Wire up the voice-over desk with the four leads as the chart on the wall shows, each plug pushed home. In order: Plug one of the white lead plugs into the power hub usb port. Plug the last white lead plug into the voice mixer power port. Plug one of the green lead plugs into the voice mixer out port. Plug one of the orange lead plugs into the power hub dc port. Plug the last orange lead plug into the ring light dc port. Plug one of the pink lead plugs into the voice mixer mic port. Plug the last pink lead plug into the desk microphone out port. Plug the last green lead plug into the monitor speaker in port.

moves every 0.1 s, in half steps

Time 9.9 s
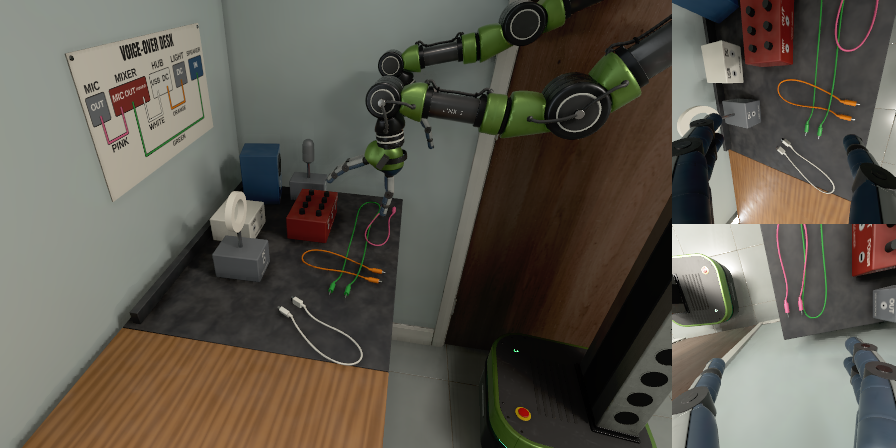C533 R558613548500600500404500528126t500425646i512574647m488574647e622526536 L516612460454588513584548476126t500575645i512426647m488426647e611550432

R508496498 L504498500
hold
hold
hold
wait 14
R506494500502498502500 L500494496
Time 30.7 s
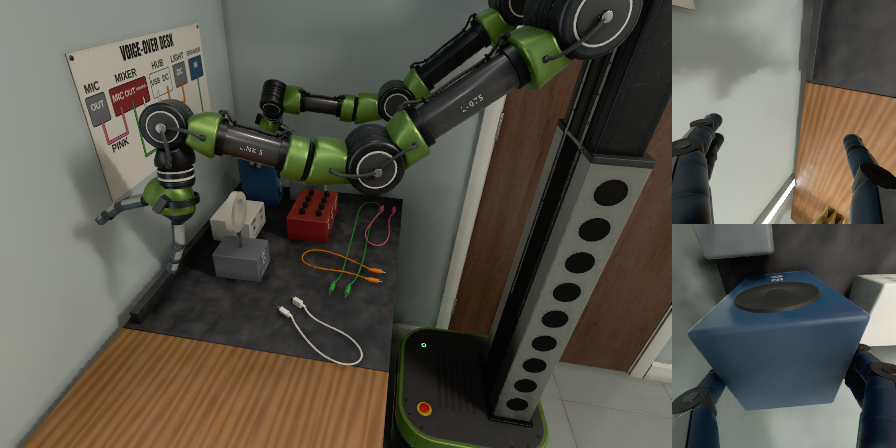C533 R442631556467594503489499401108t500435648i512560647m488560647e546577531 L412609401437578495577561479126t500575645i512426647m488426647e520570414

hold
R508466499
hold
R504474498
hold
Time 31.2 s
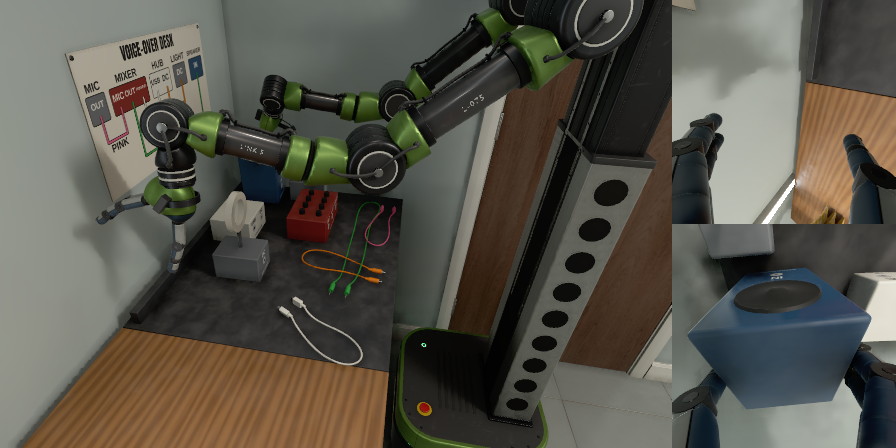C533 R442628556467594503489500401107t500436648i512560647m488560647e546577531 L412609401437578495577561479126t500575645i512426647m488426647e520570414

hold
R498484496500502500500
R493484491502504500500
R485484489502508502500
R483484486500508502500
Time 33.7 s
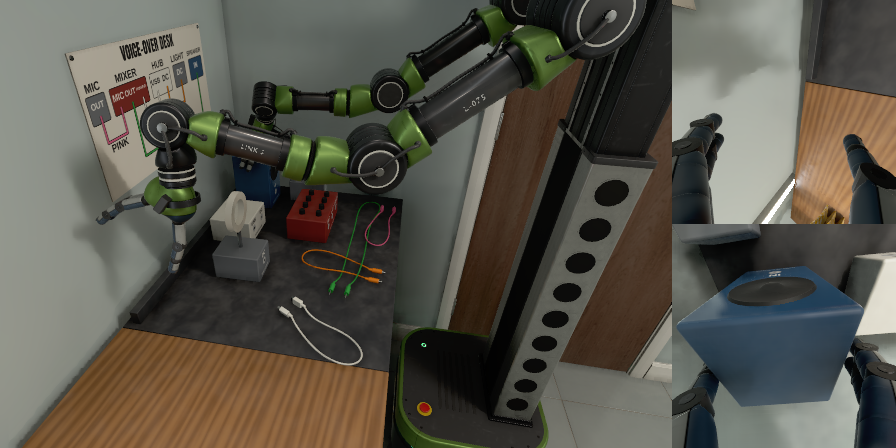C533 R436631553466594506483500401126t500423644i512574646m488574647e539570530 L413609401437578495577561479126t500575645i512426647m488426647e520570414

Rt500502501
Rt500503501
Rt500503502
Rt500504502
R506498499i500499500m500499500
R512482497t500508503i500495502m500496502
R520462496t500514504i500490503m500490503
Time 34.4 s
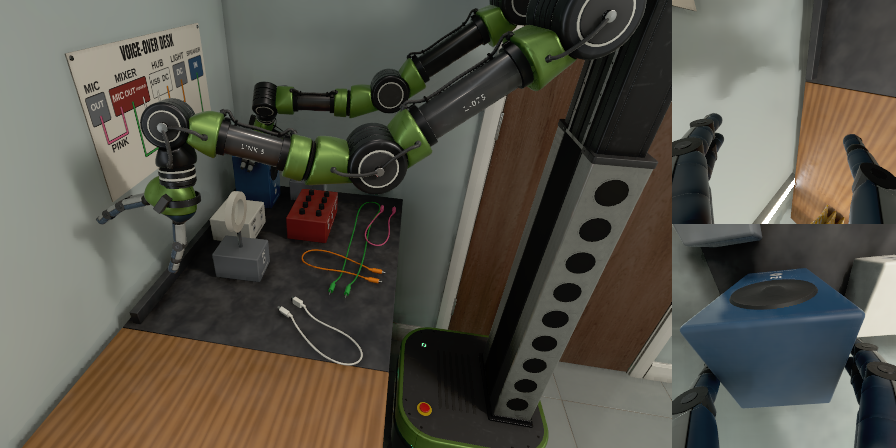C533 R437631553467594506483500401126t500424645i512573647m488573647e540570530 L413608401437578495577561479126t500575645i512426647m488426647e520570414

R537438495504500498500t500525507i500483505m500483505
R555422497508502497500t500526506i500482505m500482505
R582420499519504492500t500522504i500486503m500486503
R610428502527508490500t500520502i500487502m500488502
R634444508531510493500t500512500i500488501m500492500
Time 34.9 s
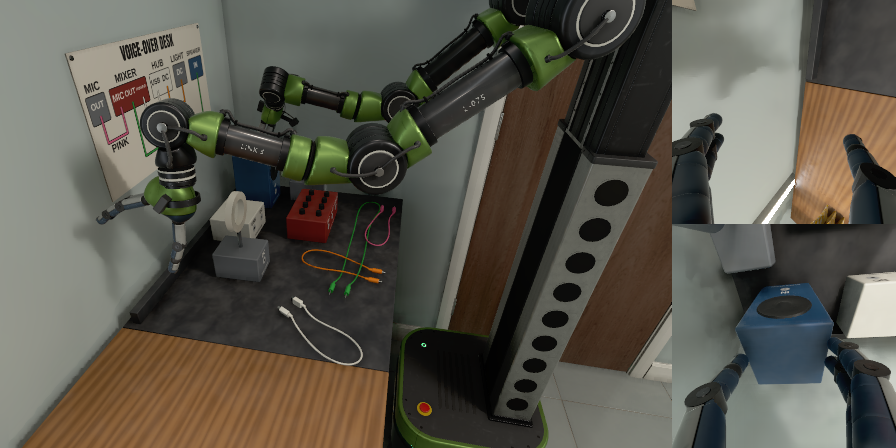C533 R448618553469594513482508402083t500453652i512553652m488552652e548579528 L413608401437578495577561479126t500575645i512426647m488426647e520570414

R644460511528510501500t500504499i500496499m500497499
R648478512521506512500t500506498i500494499m500494499
R650494510516500524500t500480494i500515495m500515495
R652510502510490527500t500480495i500514495m500514495
R649526498504482526500i500511496m500512496
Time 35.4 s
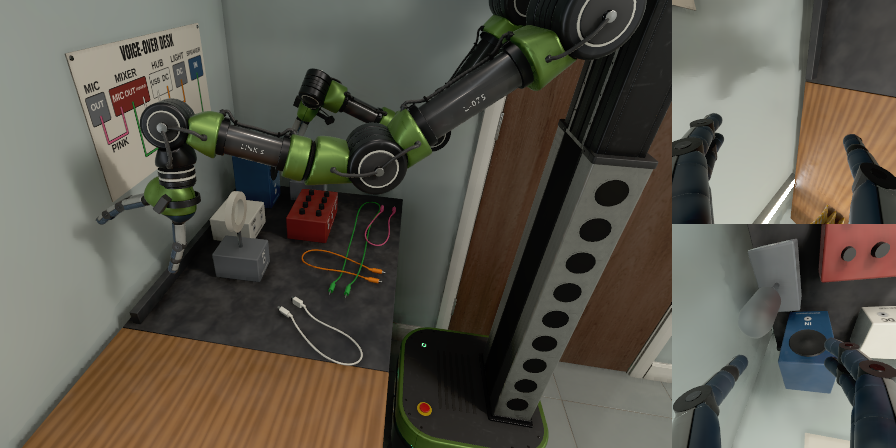C533 R474614554462589527479520404094t500445648i512557649m488557649e574597526 L413608401437578495577561479126t500575645i512426647m488426647e520570414

R632558504495480514500t500495498i500506498m500506498
R609592514488482501500t500508500i500497500m500497500
R574624527480490494500t500501500i500499500m500499500
R545642534475496492500t500507501i500492501m500493501
R523638534472502493500t500495499i500501499m500501499
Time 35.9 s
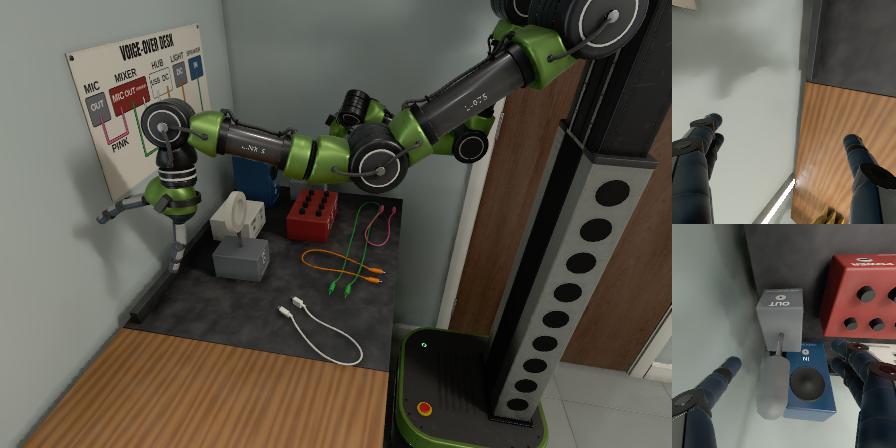C533 R494631556457589516488512401097t500444646i512558647m488559648e600605528 L413608401437578495577561479126t500575645i512426647m488426647e520569414

R513618529474504496500t500495499
R510580519482504498500i500504499
hold
R506516505
hold
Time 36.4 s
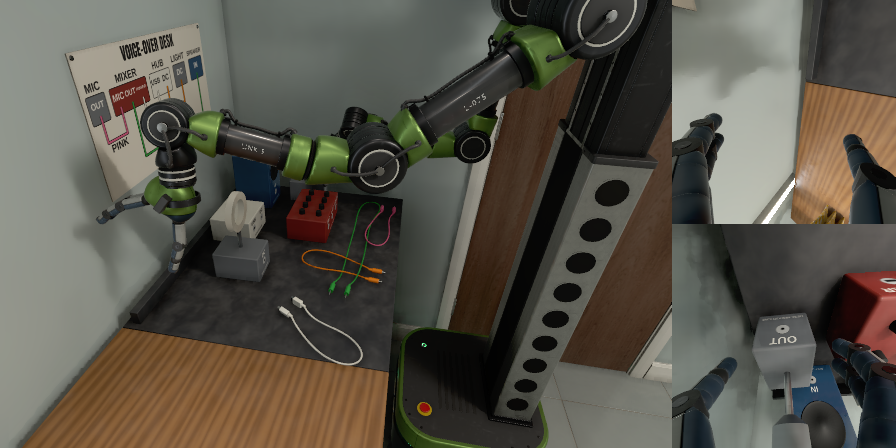C533 R495647560458591506486500401103t500439646i512560647m488560647e602605529 L413608401437578495577561479126t500575645i512426647m488426647e520570414

hold
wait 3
R500498500
R498498500
hold
hold
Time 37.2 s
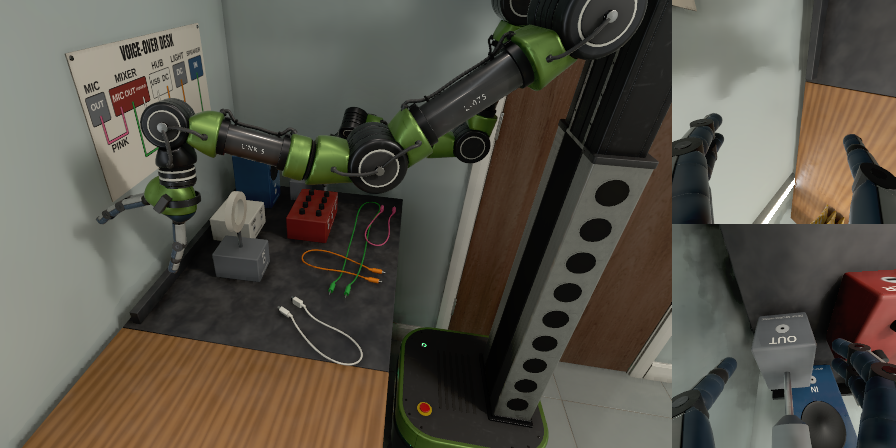C533 R495647560458591506486500401104t500439646i512560647m488560647e601605529 L413608401437578495577561479126t500575645i512426647m488426647e520569414

hold
hold
R494518501
R488534503
R480548504
R478552504
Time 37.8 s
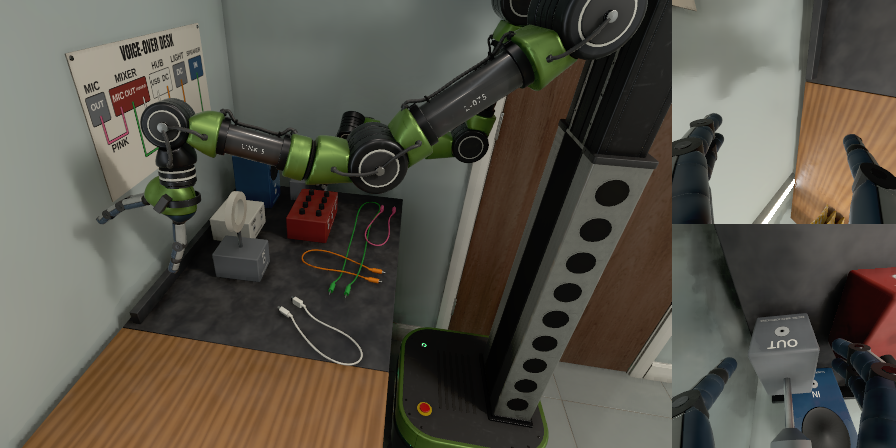C533 R493651560459591506486500401104t500439646i512560647m488560647e600605529 L413608401437578495577561479126t500575645i512426647m488426647e520569414

R478552504
R480550504
R488536503
hold
hold
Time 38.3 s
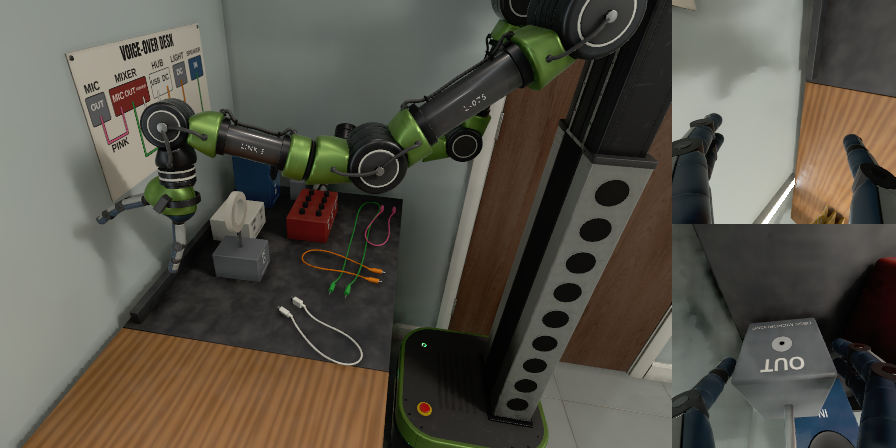C533 R489660561459591506486500401104t500439646i512560647m488560647e596604530 L413608401437578495577561479126t500575645i512426647m488426647e520570414

Rt500504500i500496500m500496500
Rt500505500i500495500m500495500
Rt500505500i500495500m500495500
Rt500505500i500495500m500495500
Rt500505500i500495500m500495500
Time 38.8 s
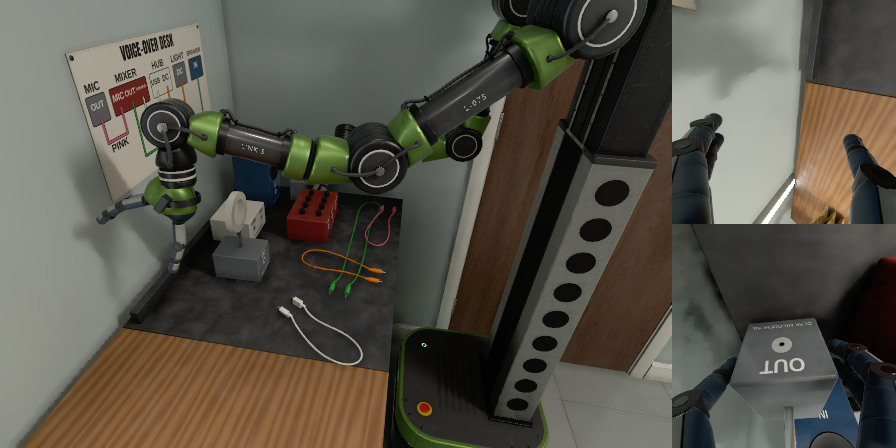C533 R489660561458591506486500401093t500444645i512554646m488555646e596604530 L413608401437578495577561479126t500575645i512426647m488426647e520570414

Rt500505500i500495500m500495500
Rt500505500i500495500m500494500
Rt500505500i500495500m500494500
Rt500505500i500495500m500495500
Rt500505500i500495499m500495499
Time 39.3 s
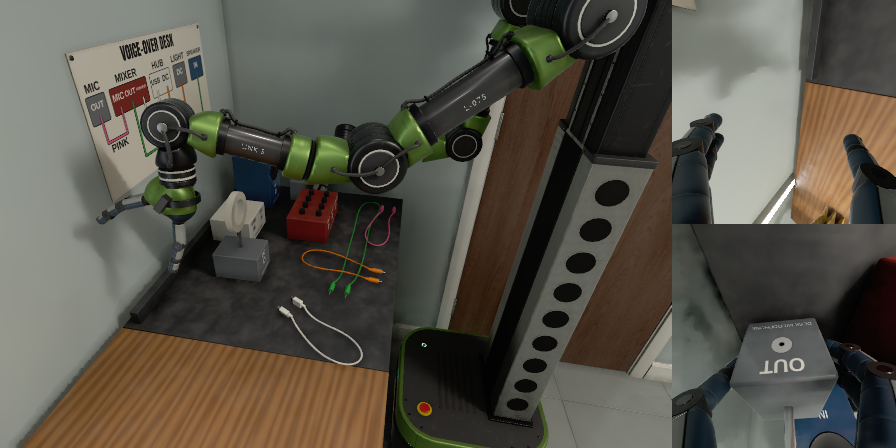C533 R489660560458591506486500401079t500452645i512548646m488547646e596604530 L413608401437578495577561479126t500575645i512426647m488426647e520570414

Rt500505497i500499500m500499500
Rt500510499i500493500m500493500
Rt500520499i500485500m500484500
R502498500t500528497i500477498m500477498
hold
Rt500528495i500476497m500475497
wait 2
R512496499
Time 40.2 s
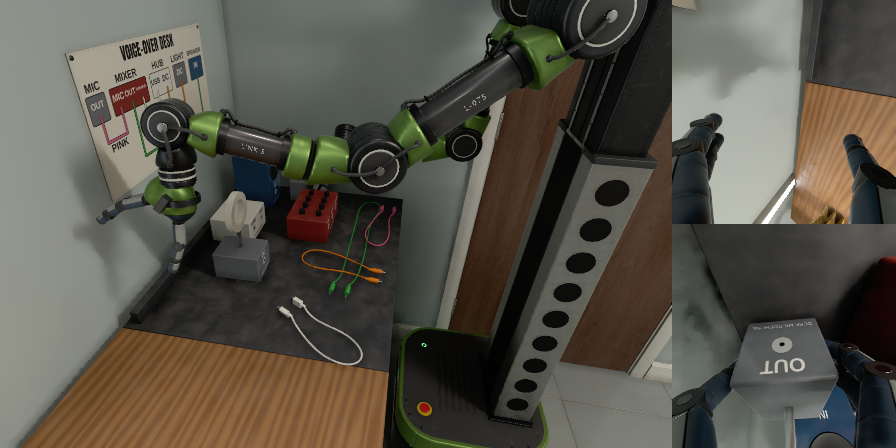C533 R489660561458591506486500401074t500455645i512546646m488546646e596604530 L413608401437578495577561479126t500575645i512426647m488426647e520570414

R526494498500502500500
R540492500500504500500
R552494499500506500500
R554496499
R548498500500504500500
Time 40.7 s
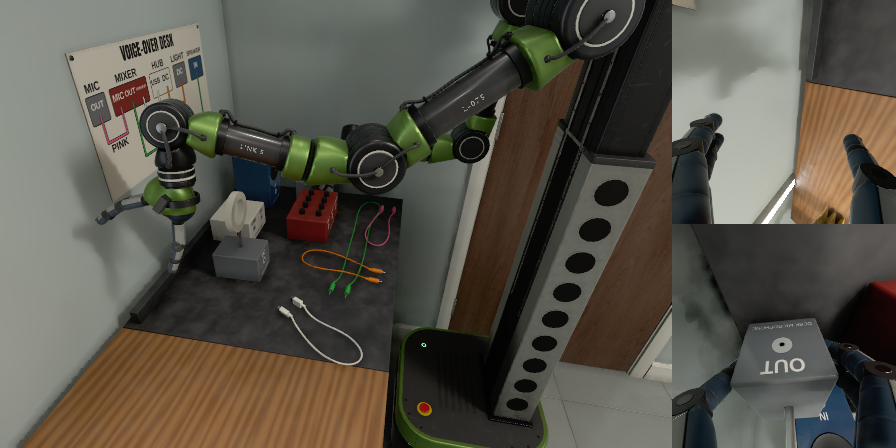C533 R494660560458591507484500401074t500455645i512546646m488546646e602605529 L412609401437578495577561479126t500575645i512426647m488426647e520570414

R536498501
Rt500521497i500482498m500482498
Rt500507500i500494500m500494500
R510498501t500499501i500501500m500501500
Rt500498501i500502500m500502500
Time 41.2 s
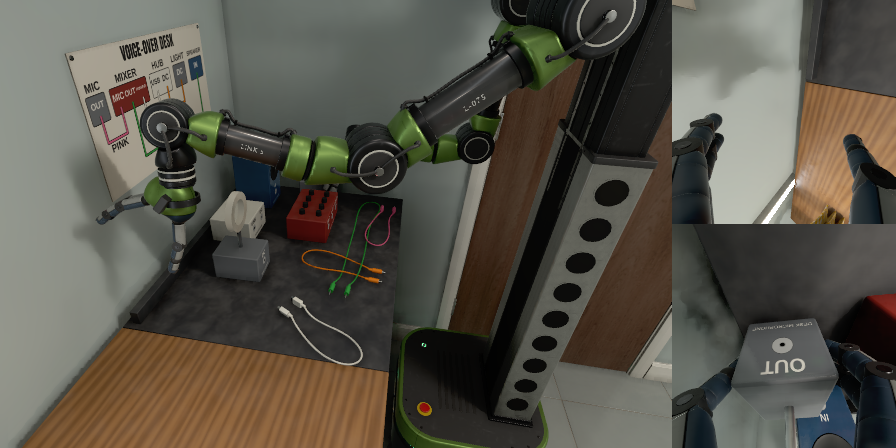C533 R498660560458591507483500401077t500453645i512548646m488548646e605605529 L413609401437578495577561479126t500575645i512426647m488426647e520570414

Rt500497500i500503500m500503500
Rt500496500i500504500m500503500
Rt500488500i500511500m500511500
Rt500487500i500511500m500511500
Ri500508500m500508500
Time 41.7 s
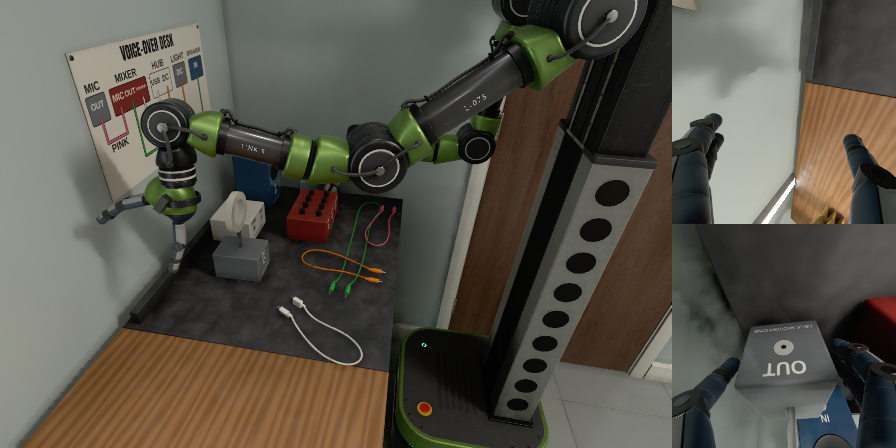C533 R499660560458591507483500401100t500441646i512559647m488559647e605605529 L413608401437578495577561479126t500575645i512426647m488426647e520569414

Rt500496500i500503500
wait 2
R510480499t500504500i500496500m500496500
R520460498t500509500i500491500m500491500
R531436495t500511500i500488500m500488500
R537424489498504502500t500511500i500488500m500488500
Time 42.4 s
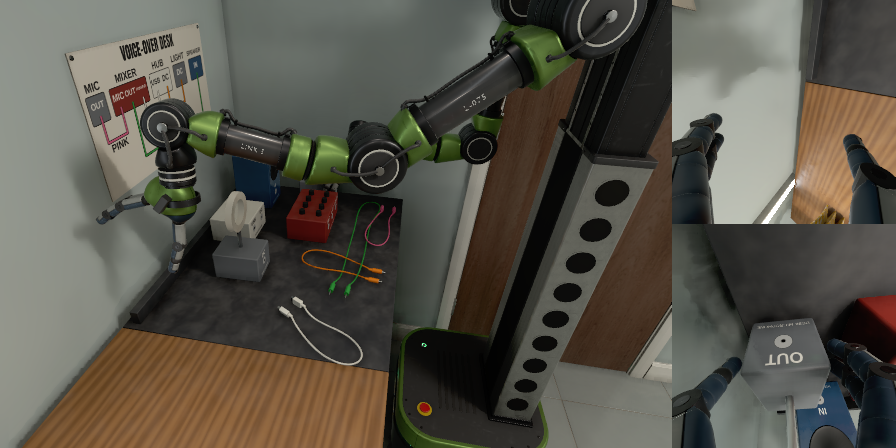C533 R501656560458591507483500401089t500446646i512552647m488552647e607606528 L413608401437578495577561479126t500575645i512426647m488426647e520569414

R540432461485518507500t500511496i500488495m500488495
R538446433473534514500t500505499i500498500m500498500
R536462409462546519500t500505501i500497501m500497501
R531470398456554520500t500509500i500494499m500494499
R526474396454558522500t500504495i500495495m500495495
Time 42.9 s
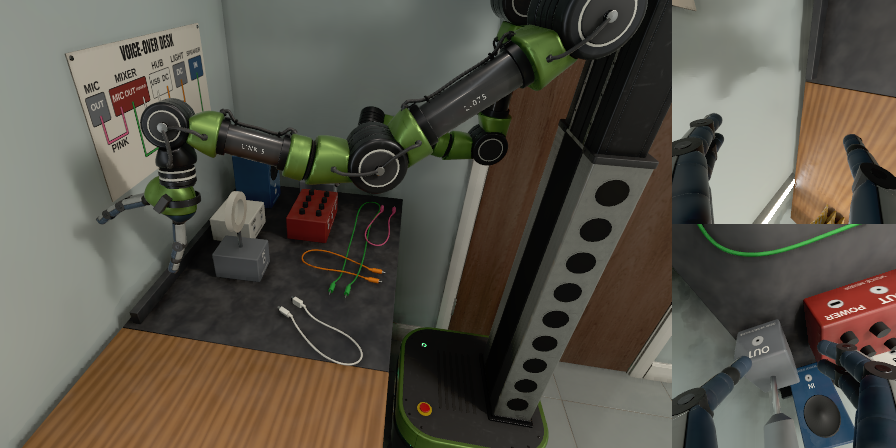C533 R507645547451587502464482408067t500458645i512542646m488542646e614606528 L413608401437578495577561479126t500575645i512426647m488426647e520569414

R521474400454560520500t500510485i500489485m500489485
R517474405456562520500t500507486i500491487m500491487
R512474409456562518500t500509490i500491491m500491491
R506474412458562518500t500510496i500491497m500491497
R500474416460562518500t500509499i500494499m500494499
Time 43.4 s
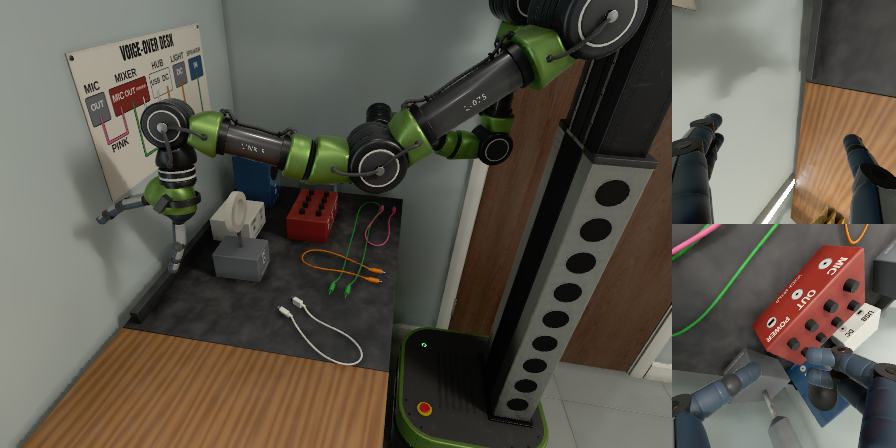C533 R509640529439580501437453439039t500471630i512528631m488528631e616606528 L413608401437578495577561479126t500575645i512426647m488426647e520569414

R494476417460560516500t500505500i500494500m500494500
R491478419460560516500t500503500m500497500
R489480421461560514500t500505497i500495498m500495498
R489482421459560514500t500503500i500497500m500497500
R491484419459560512500t500504498i500496498m500496498
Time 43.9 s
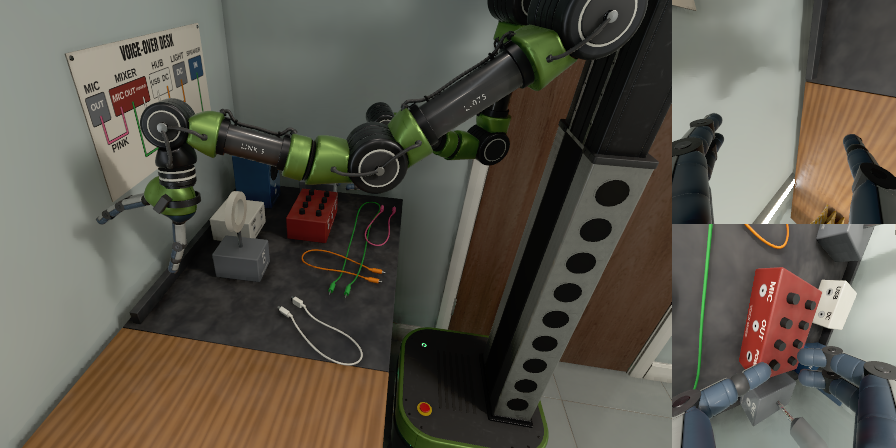C533 R507636513432573508427434482024t500479628i512520630m488520630e613606527 L413608401437578495577561479126t500575645i512426647m488426647e519569414

R494486415457560510500t500499501i500500501m500500501
R498488413455558506500t500499501
R500490412455558504500i500501501m500501501
R505492418458552502500
R509494428464544501500
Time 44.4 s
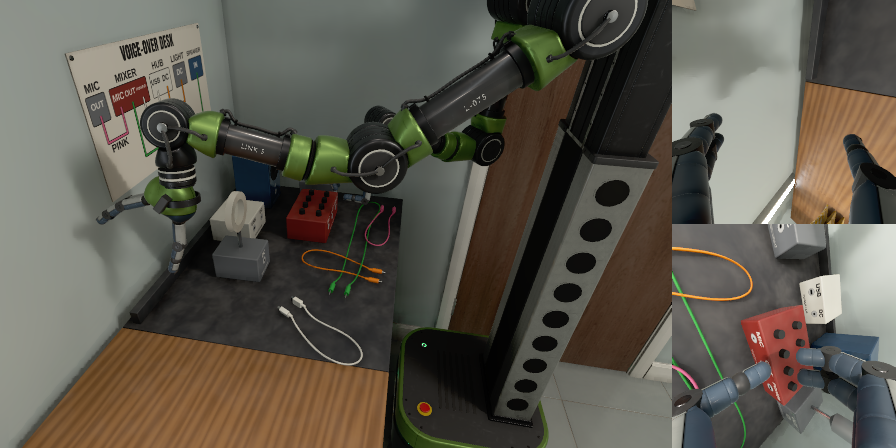C533 R505633496433572515433432530024t500479629i512520631m488520631e608606525 L413608401437578495577561479126t500575645i512426647m488426647e520569414

R508496453474530500500
R508498475
hold
hold
hold
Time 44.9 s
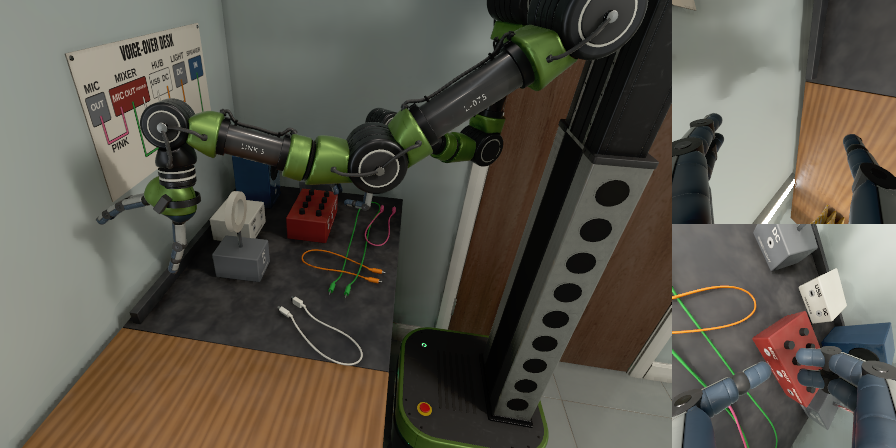C533 R506633490435574515438436546024t500479629i512520631m488520631e607606525 L413608401437578495577561479126t500575645i512426647m488426647e520569414

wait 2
R502508502e496510500 L502508500e498506500
R502524502e496526500 L504524500e498522500
R502544502e498542500 L504544502e498540500
R502562500e500552500 L502560502e498552500
R502566500e500558500 L502564502e498556500
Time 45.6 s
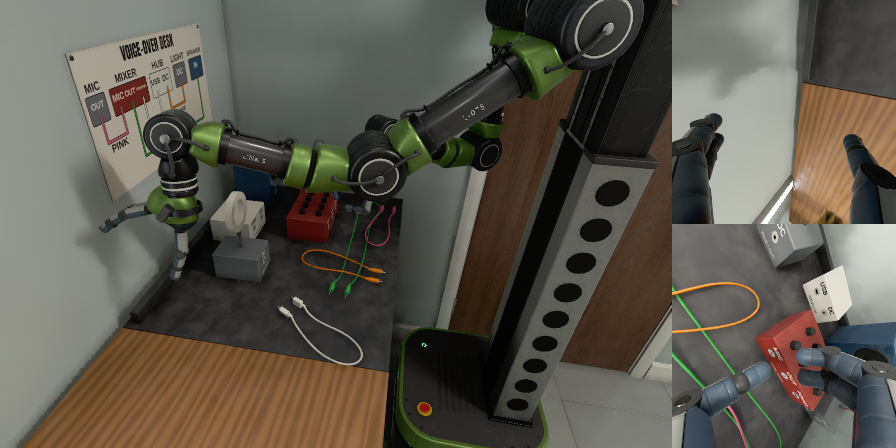C533 R506639490435574515438436546024t500479629i512520631m488520631e607610525 L413614401437578495577561479126t500575645i512426647m488426647e520574414

R502566500e500560500 L502564502e498556500
R502560500e498558500 L504558500e498556500
R502554502e498558500 L504552500e498554500
R502540502e494556497 L504538500e496550500
R502524502
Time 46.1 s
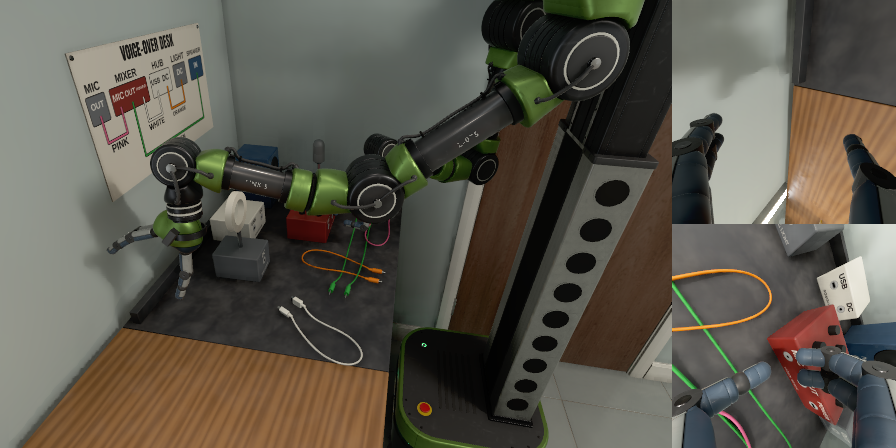C533 R506651490435574515438436545024t500479629i512520631m488520631e607622525 L413626401437578495577561479126t500575645i512426647m488426647e520586414

L502508502
hold
hold
hold
R501496486493514493500
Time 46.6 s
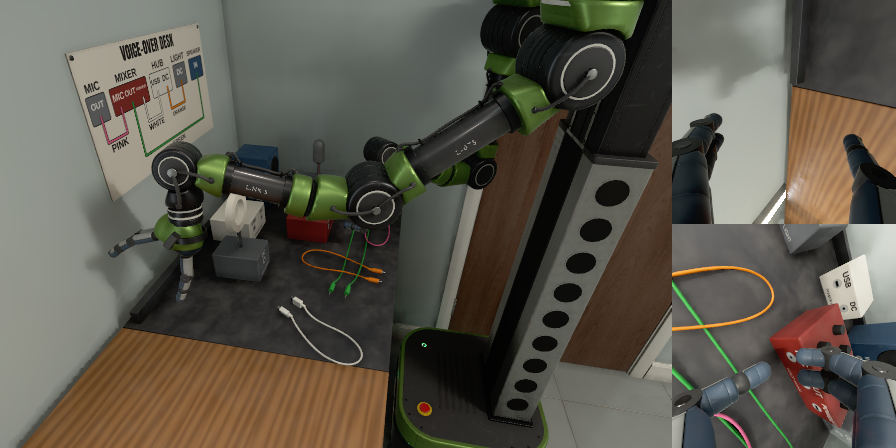C533 R506652490435574515438436546024t500479629i512520631m488520631e607624525 L413627401437578495577561479126t500575645i512426647m488426647e520588414

R501494470487528487500
R493494445480546480500
R485496426476558476500 L502498500
R476500411472568475500
R469504403470572475500
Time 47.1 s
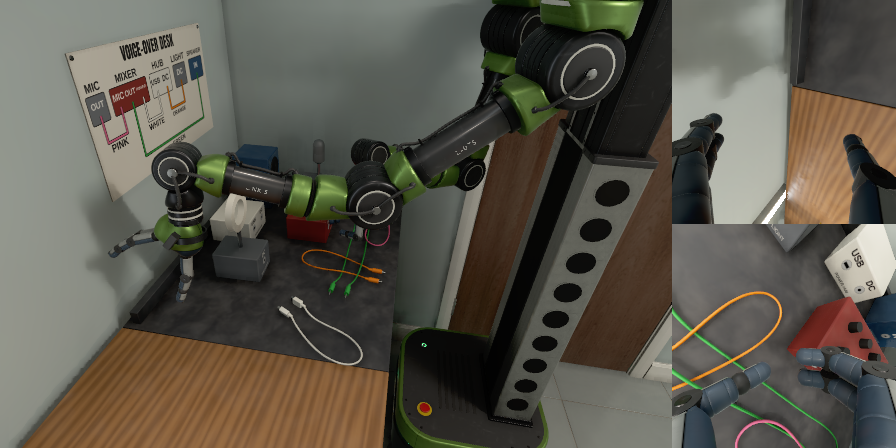C533 R504652479452584523451452573024t500479629i512520631m488520631e596623519 L413627401437578495577561479126t500575645i512426647m488426647e520588414

R465508396468572475500
R462510394468574475500
R460512392468574475500
R458514392468574475500
R458514392466574475500
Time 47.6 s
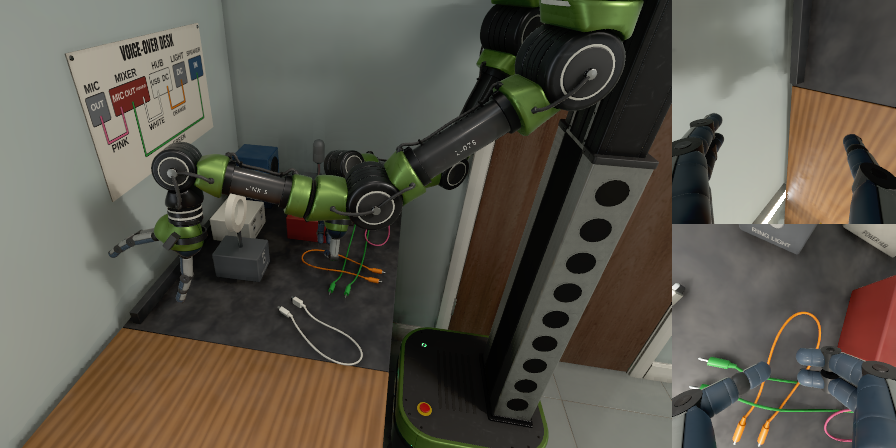C533 R496655458479595522488475596024t500479629i512520631m488520631e580616507 L413627401437578495577561479126t500575645i512426647m488426647e520588414

R456514392466574473500
R455512395466576473500
R453510399466576473500
R452508405466578473500
R452506413466576473500
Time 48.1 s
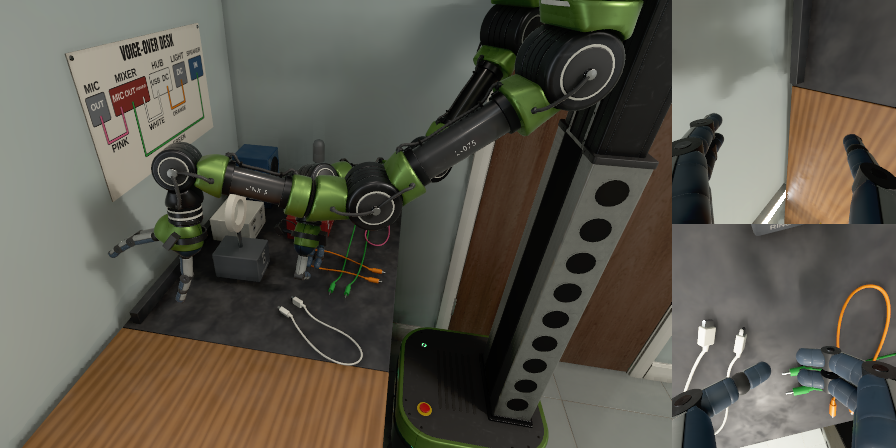C533 R487657437505600505535493594024t500479629i512520631m488520631e565606497 L413627401437578495577561479126t500575645i512426647m488426647e520588414

R455502426468570473500
R459500442472560477500
R471498463481540486500
R486498483489522493500
hold
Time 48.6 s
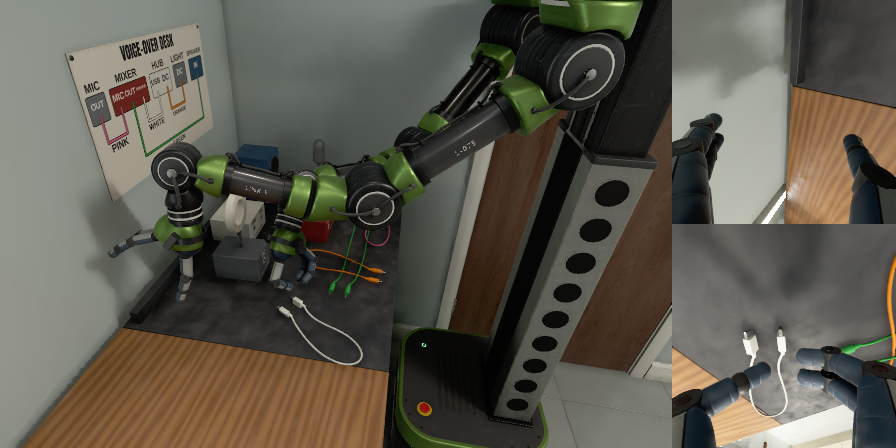C533 R481658428516598488562500579024t500479629i512520631m488520631e557598493 L413627401437578495577561479126t500575645i512426647m488426647e520588414

hold
hold
hold
R500528502t500501500i500499500m500499500
R500554500500502500500t500503499i500497499m500497499
R500566500t500501500i500499500m500499500
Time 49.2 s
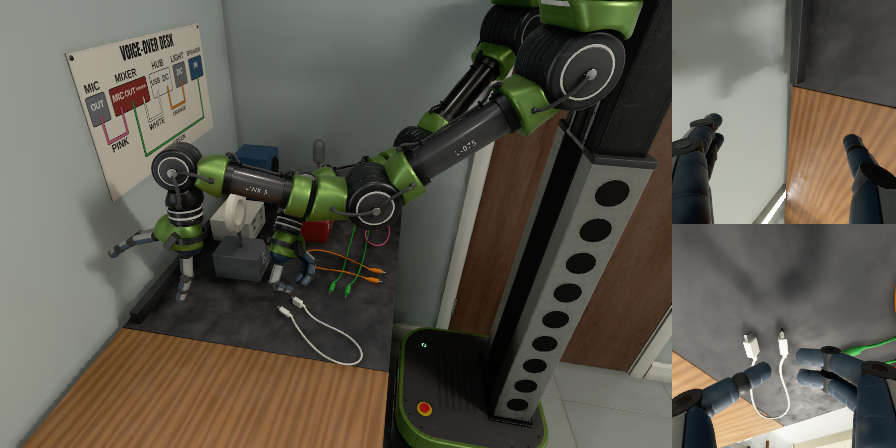C533 R480661427516598487562500578022t500480629i512519631m488519631e556597493 L413627401437578495577561479126t500575645i512426647m488426647e520588414

R500562500t500503499i500498499m500498499
R502552502t500501500i500499500m500499500
R502542502t500503499i500498499m500498499
R502528502t500501500i500499500m500499500
Rt500503499i500498500m500498500
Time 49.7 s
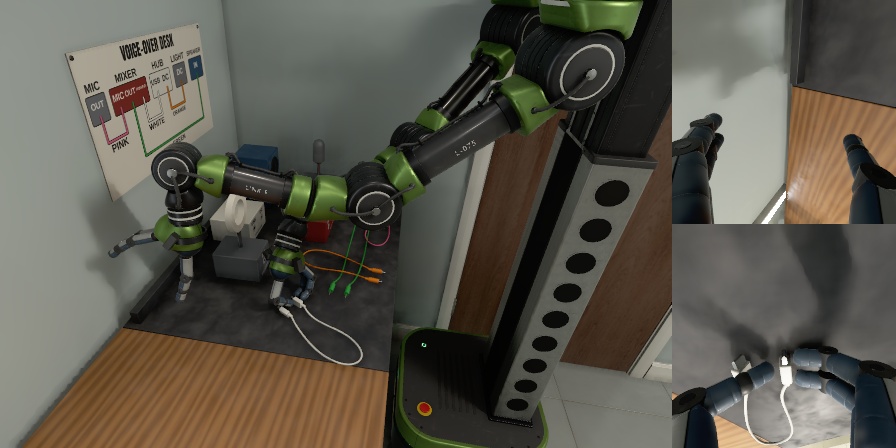C533 R480671427516598487563500578017t500483629i512517630m488517630e554594491 L413627401437578495577561479126t500575645i512426647m488426647e520588414

R504504502t500499501i500500501m500500501
Rt500503501i500497501m500497501
Rt500504501i500496501m500496500
Rm500495500
Rt500505500i500496501m500495500
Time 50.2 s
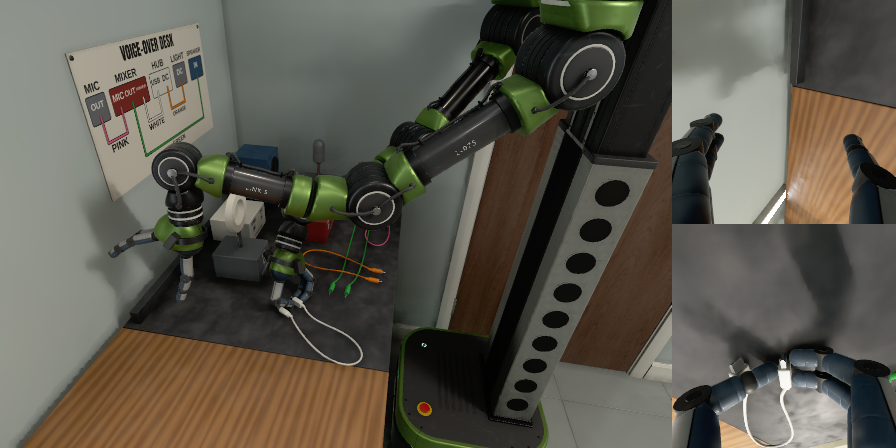C533 R480672427516598487563500578009t500487629i512513630m488513631e554594491 L413627401437578495577561479126t500575645i512426647m488426647e520588414

Rt500505500i500496501m500495500
Rt500500501i500501500m500499499
Rt500501498i500499499m500498498
Rt500504497i500497498m500496497
R504502502t500505496i500496498m500495497
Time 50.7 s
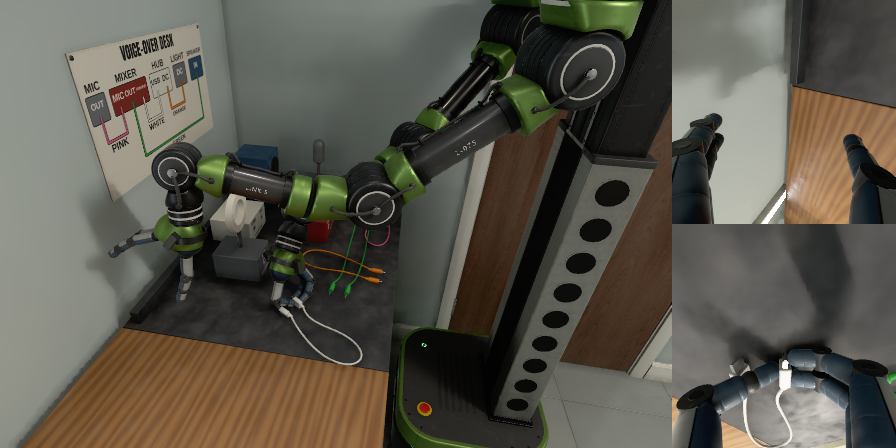C533 R480672427516598487563500578007t500488629i512512630m488512631e554594491 L413627401437578495577561479126t500575645i512426647m488426647e520588414

Rt500505497
hold
Ri500496499
R504496502
R504486502
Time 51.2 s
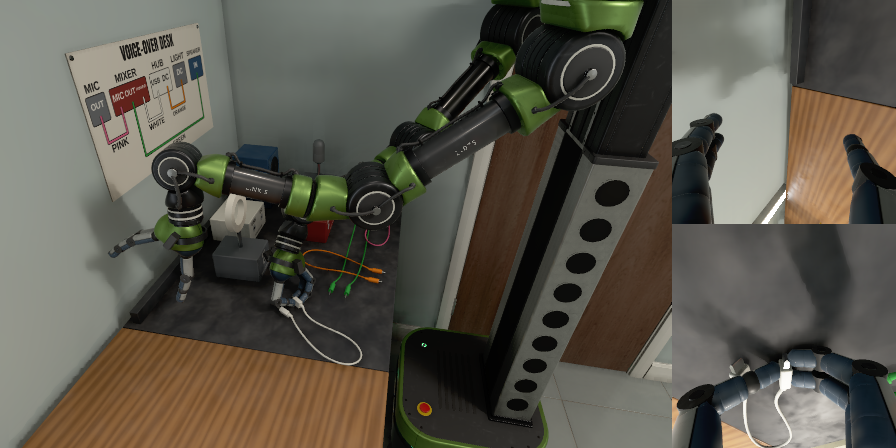C533 R480672427516598487563500578005t500489628i512512630m488512631e554594491 L413627401437578495577561479126t500575645i512426647m488426647e520588414

R504476502
R504462502t500502500i500498499m500496498
R504454502
R504448502
R504456500i500498499
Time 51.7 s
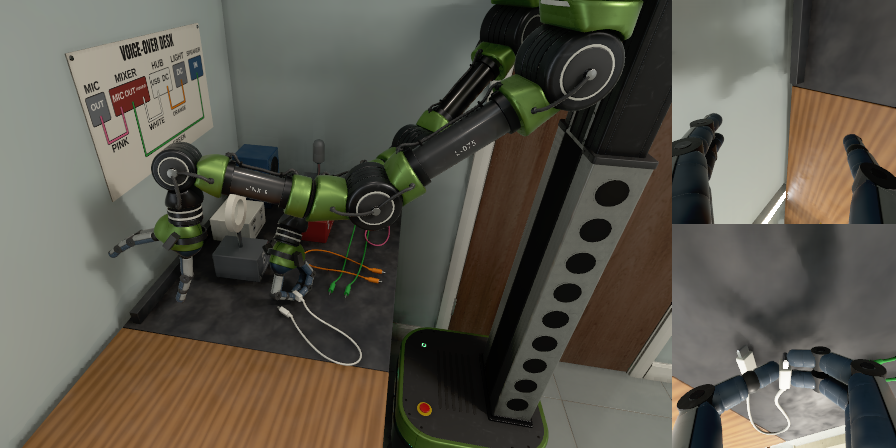C533 R480666427516598487563500578006t500488629i512511630m488511630e556596493 L413627401437578495577561479126t500575645i512426647m488426647e520588414

R504470500
hold
hold
R502496502
hold
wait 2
